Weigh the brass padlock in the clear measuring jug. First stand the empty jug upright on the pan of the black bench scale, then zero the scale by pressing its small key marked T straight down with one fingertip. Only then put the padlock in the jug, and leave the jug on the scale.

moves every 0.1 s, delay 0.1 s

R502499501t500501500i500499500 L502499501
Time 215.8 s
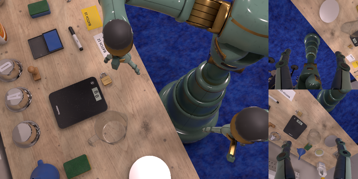C571 R488664321500600500593500464083t500451596i500549597e486650377 L554662271500600500407500536083t500550596i500451597e610647281

R502506496500501501500t500504501i500495502
R501516488501503502500t500511503i500483504
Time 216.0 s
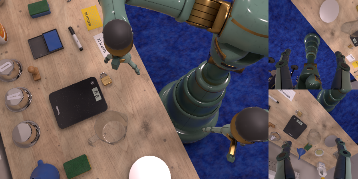C571 R488665320500600500593500463083t500452597i500548597e486650377 L554662271500600500407500536083t500550596i500451597e610647281

R501526480502504504500t500504501i500496501
R501534473503506505500t500516503i500474502
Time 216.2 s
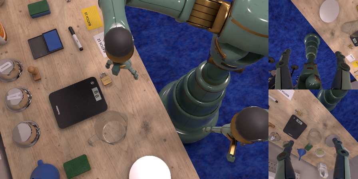C571 R488669317498600501592502461072t500457598i500540600e486650376 L554662271500600500407500536083t500550596i500451597e610647281

R501539470503506505500t500498498i500504497
R501541470502506505500t500498498i500505497
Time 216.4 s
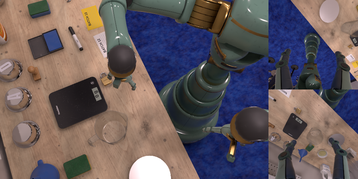C571 R488677311494600504590507457057t500463600i500532601e486650372 L554662271500600500407500536083t500550596i500451597e610647281

R500541470502507505500t500496497i500509496
R500540470503507505500t500502499i500502498e506500464
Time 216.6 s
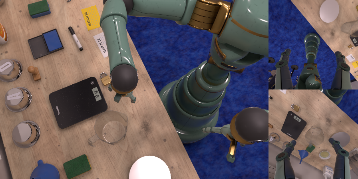C571 R487686304491599506588511453068t500459597i500538598e486650366 L554662271500600500407500536083t500550596i500451597e610647281

R501540470503507506500t500506499i500498499
R501540470502506506500t500506500i500496500
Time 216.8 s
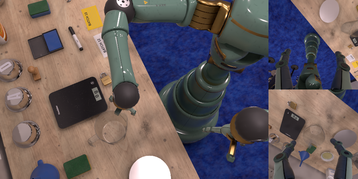C571 R487695297488599509584515449067t500461597i500538597e487651359 L554662271500600500407500536083t500550596i500451597e610647281

R501539470502506505500i500496500
R500537472503506505500t500502500i500496500
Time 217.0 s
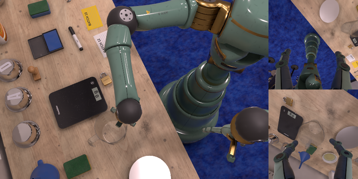C571 R487704290484598512581520445060t500465597i500536597e489652350 L554662271500600500407500536083t500550596i500451597e610647281

R501531477502505504500i500496500
R501522484501504503500t500501500i500496500
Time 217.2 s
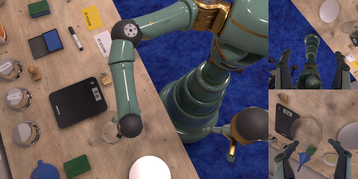C571 R486712284481597515578524442057t500466597i500534597e492655342 L554662271500600500407500536083t500550596i500451597e610647281

R501512491t500502500
R502504497500501501500t500503500
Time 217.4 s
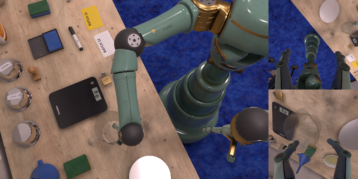C571 R486717281480597516576526440054t500466597i500532597e494658337 L554662271500600500407500536083t500550596i500451597e610647281

Rt500507500i500487499
Rt500518497i500472493
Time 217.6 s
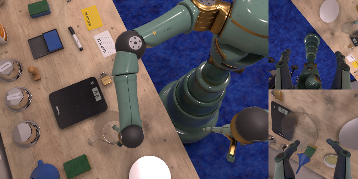C571 R486717281480597516576526440051t500469597i500531597e495659335 L554662271500600500407500536083t500550596i500451597e610647281

Rt500504499i500492499 L502500501
Rt500494500i500510501
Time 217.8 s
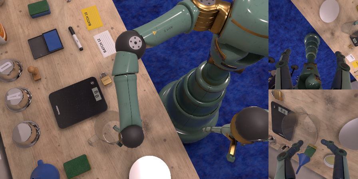C571 R486717281480597516576526440025t500479596i500514594e495659335 L554662271500600500407500536083t500550596i500451597e610647281

hold
R502498502i500512501
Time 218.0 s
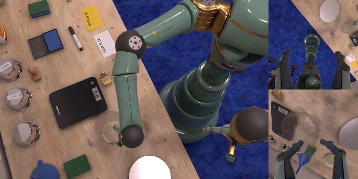C571 R486717281480597516576526440038t500473596i500522596e495659335 L554662271500600500407500536083t500550596i500451597e610647281

R503497502
R502498502
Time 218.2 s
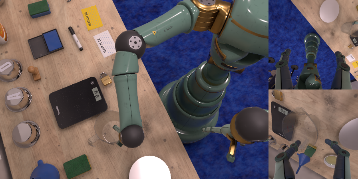C571 R487717281480597516576526440048t500469596i500529597e495659335 L554662271500600500407500536083t500550596i500451597e610647281

hold
hold
R501508501t500502500i500498500
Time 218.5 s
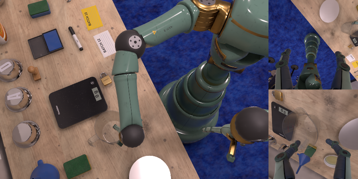C571 R487717281480597516576526440050t500469596i500530597e495658336 L554662271500600500407500536083t500550596i500451597e610647281

R501518501t500509499i500487499
R501525501t500505500i500495500
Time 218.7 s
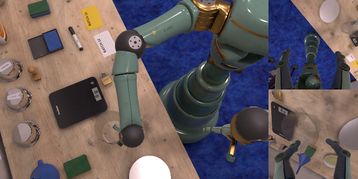C571 R486718281480597516576526440049t500469596i500530597e495659335 L554662271500600500407500536083t500550596i500451597e610647281

R501529501t500505500i500495500
R501530501t500503500i500496500
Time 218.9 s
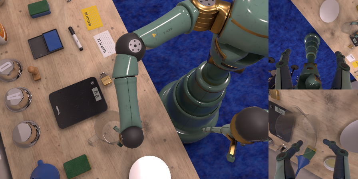C571 R486726281480597516576526440037t500475596i500523596e495664334 L554662271500600500407500536083t500550596i500451597e610647281

R500528502t500513497i500481495
R501522502t500504499i500494499
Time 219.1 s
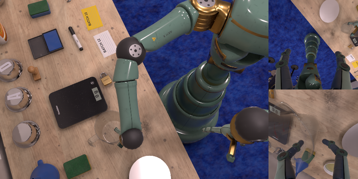C571 R486731281480597516576526440034t500477596i500522597e495665333 L554662271500600500407500536083t500550596i500451597e610647281

R501515501t500517495i500478491
R501508501t500497502i500508503
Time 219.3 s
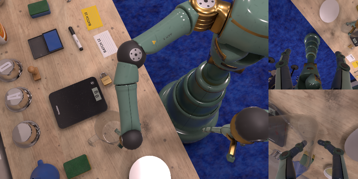C571 R486736281480597516576526440017t500484595i500512594e496668332 L554662271500600500407500536083t500550596i500451597e610647281

Rt500495502i500509503
Ri500514504
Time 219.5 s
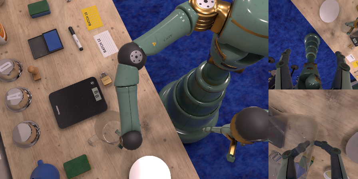C571 R486738281480597516576526440006t500489594i500506593e496670332 L554662271500600500407500536083t500550596i500451597e610647281

Rt500503501i500497501
Rt500505500i500495500
